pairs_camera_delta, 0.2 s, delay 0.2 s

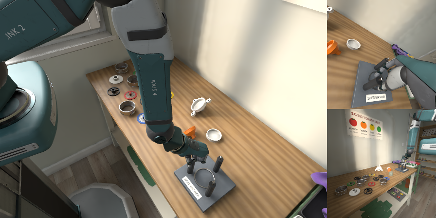R 103 183 673, 0 69 72, 100 -2 2, 1, tips 2 35 125, 28 58 126, 7 45 69. Camera 718, 0 -69 -72

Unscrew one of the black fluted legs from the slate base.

position x=+0 y=+0 z=+0 grip=+13 thumb thumb_x=+10 thumb_y=-10 thumb_z=+0 index index_x=-10 index_y=+9 index_z=+0 middle middle_x=+0 middle_y=+0 middle_z=-1
